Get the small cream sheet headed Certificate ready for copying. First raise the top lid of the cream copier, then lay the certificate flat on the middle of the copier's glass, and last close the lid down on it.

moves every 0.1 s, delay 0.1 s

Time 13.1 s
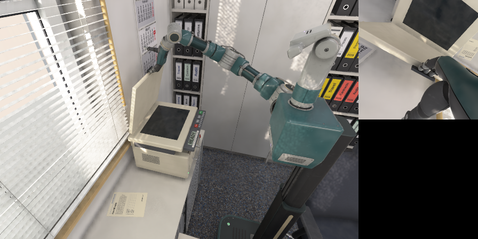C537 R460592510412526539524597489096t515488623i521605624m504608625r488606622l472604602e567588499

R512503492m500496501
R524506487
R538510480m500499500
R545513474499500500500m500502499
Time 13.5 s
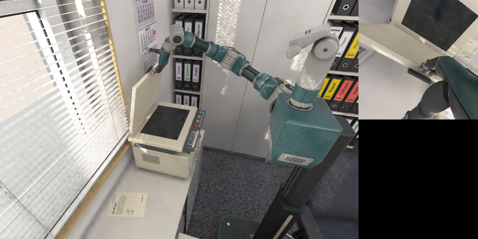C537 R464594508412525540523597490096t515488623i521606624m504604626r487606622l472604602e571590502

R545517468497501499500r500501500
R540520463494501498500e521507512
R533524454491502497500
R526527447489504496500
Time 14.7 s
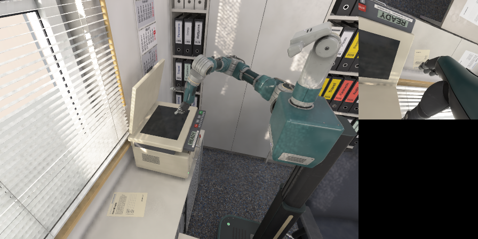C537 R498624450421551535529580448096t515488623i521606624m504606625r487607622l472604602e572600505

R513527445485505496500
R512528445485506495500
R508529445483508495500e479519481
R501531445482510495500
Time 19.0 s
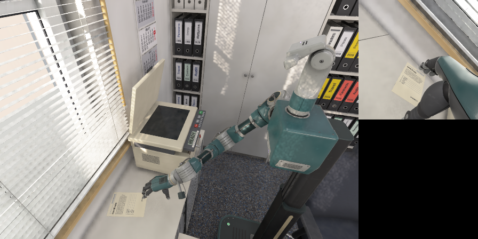C537 R473718380479598500402479497096t515488623i521606624m504606625r487607622l472604602e564683442

R501520499e499521499
R501521499e499521499
R501520500e499521500
R501521500e499521500
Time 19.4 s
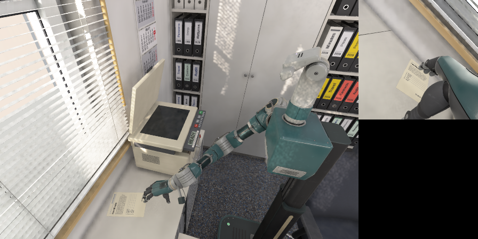C537 R473727379479598500402479497096t515488623i521606624m504606625r487607622l472604602e564692442

R500520500e499521499
R501520499e499520499
R501515499e498519500
R501509499e497513500
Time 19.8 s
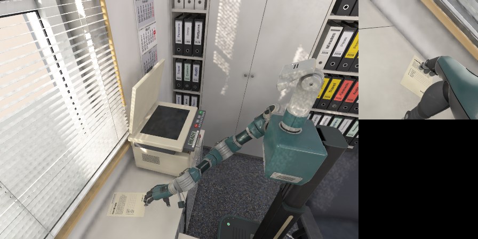C537 R473736380479598500402479497096t515488623i521606624m504606625r487607622l472604602e564701442

hold
hold
hold
hold
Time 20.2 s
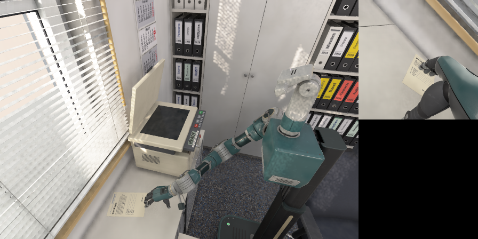C537 R473738380479598500402479497096t515488623i521606624m504606625r487607622l472604602e564704442

hold
Rt515488495i502511495m501513497r499514494l497505497
Rt515483492m501515496l496504497
Rt514486493i502511495m500514496r499513494l497504497
Rt513493495i501510495m500510497l497505496
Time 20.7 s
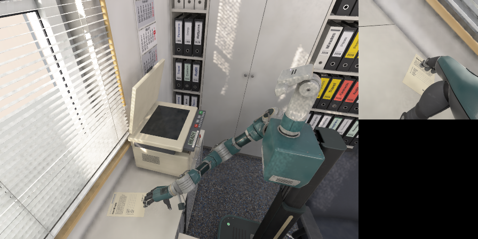C537 R473738380479598500402479497096t527478619i522614620m504617623r486618617l469608600e564704442

Rt513497497m500507498l497508493
Rt515497495m500506498l497508493
Rt515494492m500506498
Rt515494491m500505498
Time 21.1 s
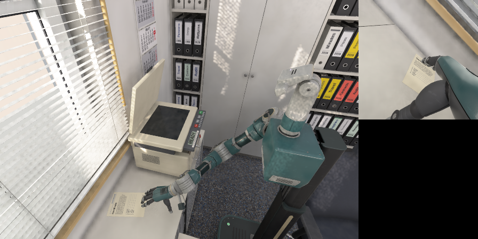C537 R473738380479598500402479497096t544477616i523622616m504628619r486624615l466616593e564704442

Rt514498493
Rt512501495
Rt511501495
Rt513501493
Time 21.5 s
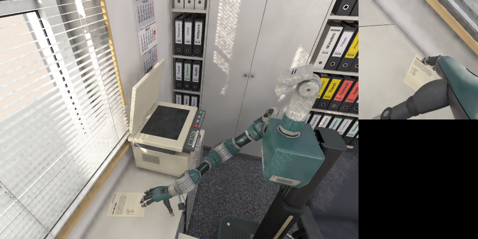C537 R473738380479598500402479497096t563472607i523622616m504633617r486624615l465618591e564704442

R500501500t513501492
R494509503t513500490e496497501
R487520507t513499488e490491505
R479530510t512500488
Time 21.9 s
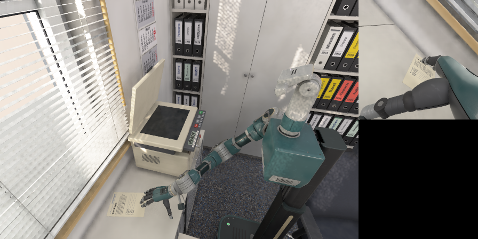C537 R472739380479598500402479497096t580478599i523623616m504633617r486624615l465618591e564704442

R475536511t512502488e483485499
R474539511500499500500t510503490e478479497
R475536512t508503491e477477492
R482532509t508504491e483483487
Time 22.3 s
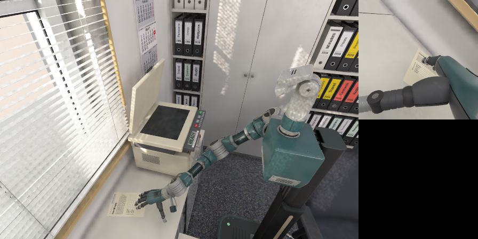C537 R462754384480598500402480496096t596480584i523623616m504633617r486624615l465618591e557698442

R489526505t507504492
R495522503t506503493e496496483
R498519501t506503492
R500518500t506504490
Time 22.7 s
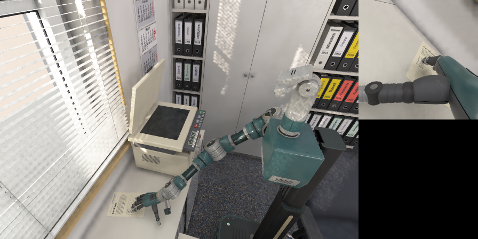C537 R456766387480598500402480496096t605485574i523623616m504633617r486624615l465618591e552693436

R502517499t507503486
R502510499t506503487
R503505501t505504490i501503498m500499501r500499500
R513504503t505505489i501505496m500497502r499498501
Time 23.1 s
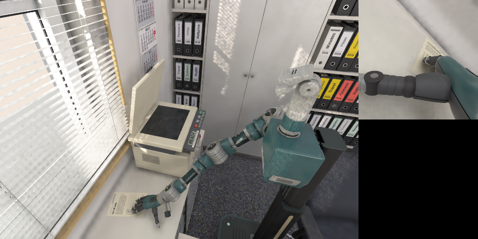C537 R456772387478598499402478496096t614491559i523625615m504635616r486625614l465618591e553694431

R524503505t505506488i501505496m500495504r499496502
R531503507t504505485i501505496m500492505r499494504
R534503507t503502484i501505496m500490507r500493505
R534504506t502501487i500501500m500488507r501492505
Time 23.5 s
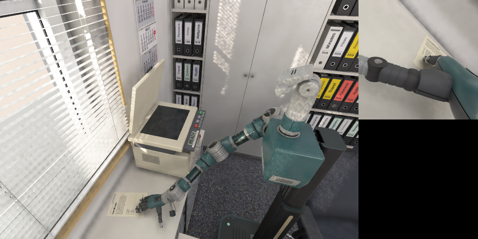C537 R463772389478597500403478496096t621502546i524628612m504635617r485625614l465618591e557698440

R534505506i499497502m500487506
R534506507i499495503m500491504r502493503
R534506507i499496503m500493503r501497501
R533506507m500495502r500500499
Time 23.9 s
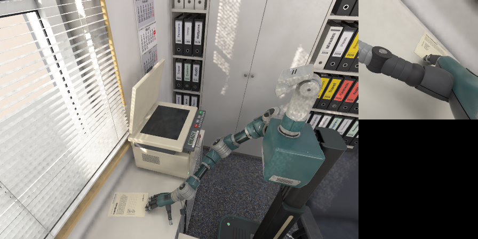C537 R476772391477597500403477495096t623507535i523626613m504631619r486622616l465618591e565703451

R533506506i500499501m499496502r499501498
R533505507m499496502r498501498
R534504506m499495503e516504519
R534503506i501500499m499494504r498499501
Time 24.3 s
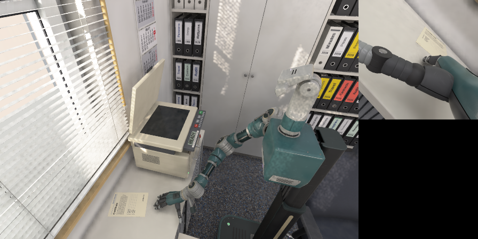C537 R488772394477597499403477495096t623507535i523626614m504634617r486624613l465618591e573707459

R532502506i501501499m500493505r499496504
R521500504i501503498m501491506r501495504
R510497501i501506496m501490506r502495504
R503487499i500505496m501491505r503496503
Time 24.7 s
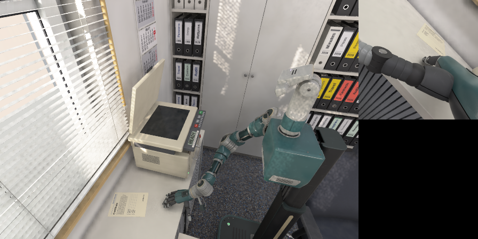C537 R500772396477597499403477496096t623506535i524625614m504633618r484623615l465618591e579708465

R502476500i499498502m501494503r503499501e494492509
R501470500i499496503m501501499r501502499
R501473500m500506496r499504497
R500484499i500498501m499507496
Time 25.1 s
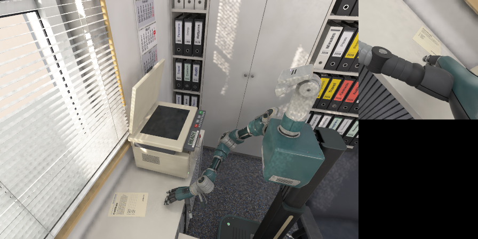C537 R500763396479598499402479496096t623506534i524626614m505626622r488620617l465618591e578706468

R500494499
hold
hold
R489501495
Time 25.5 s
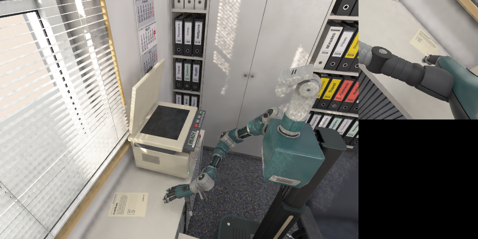C537 R500759396479598500402479496096t623506534i523624615m504633618r486624615l465618591e577705469

R475504489500501500500
R462506484e475495473
R455507482500501500500
R452507481500502501500
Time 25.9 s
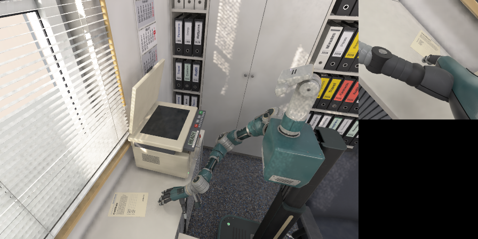C537 R491761393480598500402480497096t623505534i523624615m504633618r486624615l465618591e571705462

R453508479
R455508478500501500500e469483456
R457508481500501500500e468477455
R466510487500501501500
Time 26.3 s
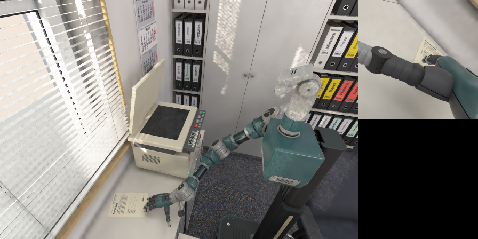C537 R471765384480598500402480499096t623505534i523624615m504633618r486624615l465618591e559700445

R480514492500501501500
R492517496
R499517499
R501511500
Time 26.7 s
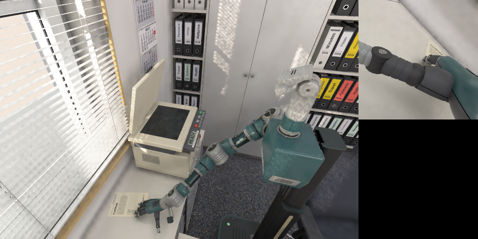C537 R461770380480598500402480500096t623505534i523624615m504633618r486624615l465618591e554695430

R504507501i500498501m501498501r499499501
R514506502i499495504m501495503r499497502
R527505504m501492504r499495503
R537505506m501489506r499492504e514514534
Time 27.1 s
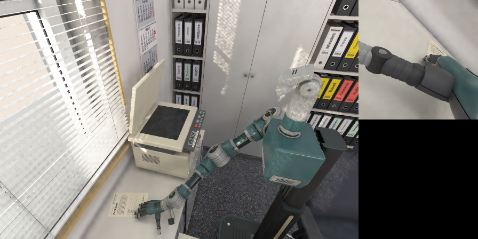C537 R462772380477597500403477500096t623505534i523626614m504636616r485626613l465618591e555697430

R537505506i500494504m501487507r500491504
R525506504i501494504m500488507r501492504
Rm499490506r502494503
R504507501i501497502m498492505r503497502
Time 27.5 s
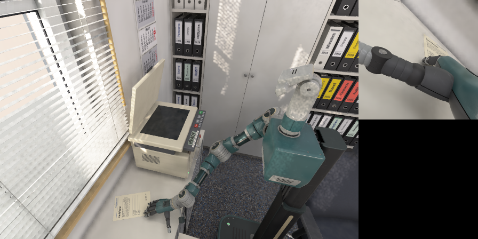C537 R474771382476597500403476500096t623505534i523623616m505632618r485621616l465618591e561702441

Ri501502499m497494504r503500500
R506507501i501505496m496496502r503502499
R517507503i500505496m496497501r502504498
R529506504i500505496m496497501r500504498
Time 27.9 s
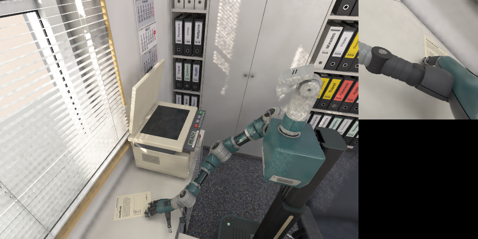C537 R474772382476597500403476499096t623505534i524624615m504633618r487623615l465618591e561702442

R537505506i499506496m499495502r497501499
R538504506i499506496m502492504r495498501e516508522
R537504506i499505496m505490506r495494503
R536504505i500497502m507488507r497492505
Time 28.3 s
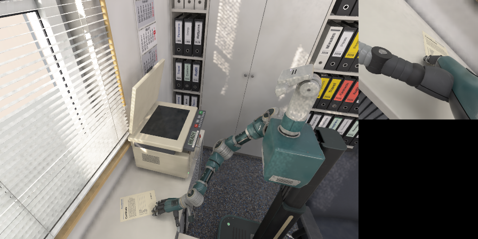C537 R487772384477597500403477500096t623505534i523629611m501635616r485627613l465618591e567706450

R537504504i500494504m507489506r500490506
R536503504i501494504m505489506r503490505e515505515
R525502502m500491506r506491504
R511499501i500499501m494493505r507494502
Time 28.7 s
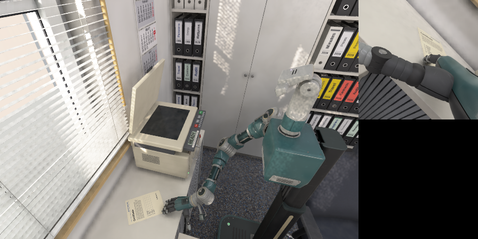C537 R500771386477597500403477500096t623505534i523625614m510632618r483622616l465618591e574709457

R501490501i500499501m490495503r506498500
R495480502m490498501r503504498
R492473502m491504497r498507497
R492474502m500505496r496506498e489490507
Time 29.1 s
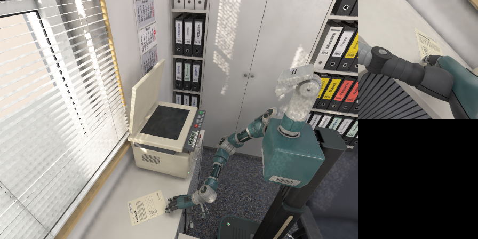C537 R502767386479598500402479500096t623505534i523624615m501627621r490618617l465618591e574708459

R496484501m504503498
Rr498501499
Rm503501500
hold
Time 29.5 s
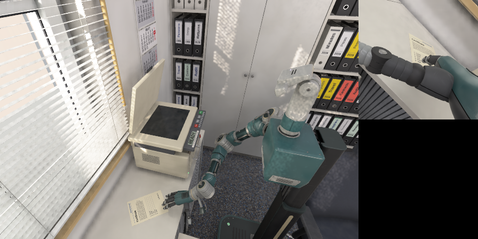C537 R499760387479598500402479500096t623505534i523624615m503633618r486624615l465618591e571705461

hold
hold
R500500498
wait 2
R500500499
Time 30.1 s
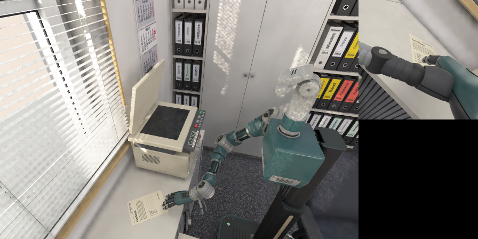C537 R499760387480598500402480500096t623505534i523624615m504633618r485624614l465618591e571705461

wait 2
R491503506500502500500
R481505514500504500500
R470507524500506500500
R464508529500507501500e490492501
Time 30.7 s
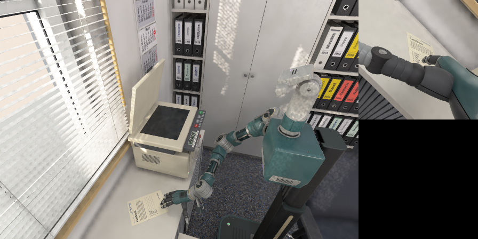C537 R495762390480598501402480502096t623505534i523624615m504633618r485624614l465618591e571705461

R463509531500507501500
R467509528500507500500
R476512520500505500500
R486515510500503500500
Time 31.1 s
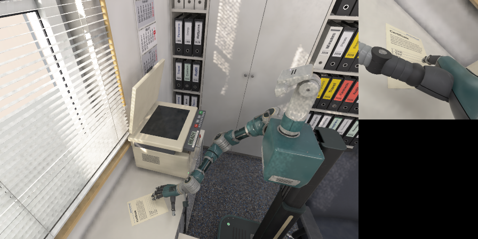C537 R480765402480598503403480512096t623505534i523624615m504633618r485624614l465618591e567702460

R494516504
R498515501
R500510500
R503506499m501498501r501499501
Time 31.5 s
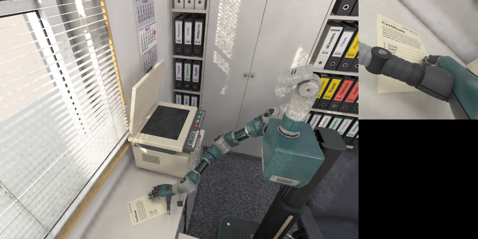C537 R476771405480598503403479515096t623504534i523624615m504635617r485624614l465618591e566703457

R514505498m501496502r501498502e504502505
R526505497i500497503m501494503r501496503
R535504496i500494504m501491505r501494504
R538505495i499493505m500489506r500491504
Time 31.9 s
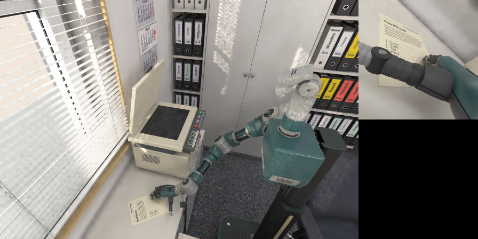C537 R480772405478597503404478515096t623504534i524626614m504636616r486626614l465618591e568704459

R538505495i499492505m500489506r499493503e517507511
R537506496i499495503m499491505r498495502
R536506497i500499501m499493504r498498501
R537506496i501505497m499496503r499500499e516505509
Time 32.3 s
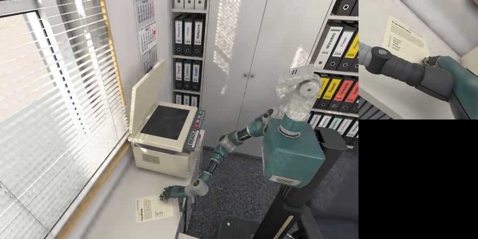C537 R494771403477597503404477515096t623504534i523622616m504631619r485621616l465618591e576707464

R537506496i501505496m499497502r500502499
R537506497i502505496m500497502r501503499
R536505496i502505496r502502500
R536505496i501505496m501493504r503499501e515504506
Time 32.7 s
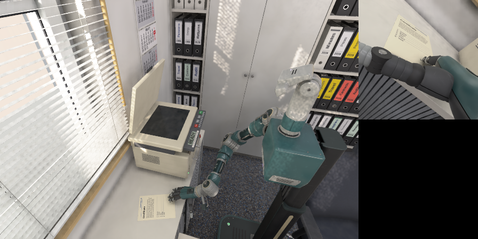C537 R508772402477597503404477515096t623504534i524626614m503635617r485626613l465618591e583709467

R535504496i500505496m501490506r502495503
R535504496i499505496m502488506r501492504
R536504496i499501500m501487507r499491504
R535504497i499497503m500487507r497491504e515503504
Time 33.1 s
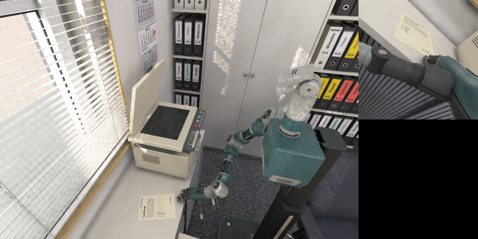C537 R521772401477597503404477515096t623504534i524629611m505635617r487625614l465618591e590711470

R524503498i500495504m499487507r496492504
R511499499i500496503m498487507r496493504
R505489499500501497500m497488506r498498501
R503478499m497491504r501504498
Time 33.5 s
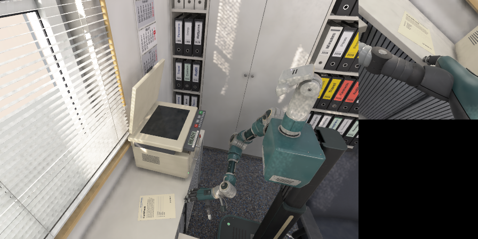C537 R530771400477597503404477514096t623504534i524625614m504631619r483617618l465618591e595712471

R502472498m499502498r503506497e495495506
R501473498m501509495r502505498
R501483499m502509495r501503499
R501494499m502506497
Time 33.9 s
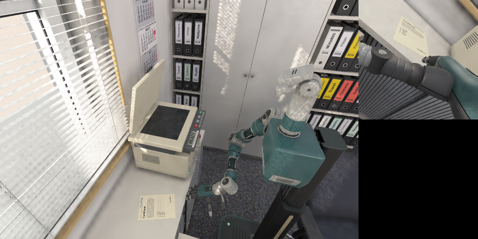C537 R531761400479598503403479515096t623504534i523624615m502627621r485622616l465618591e593711473

Rm501503499
hold
R498500498
R489502492500499500500
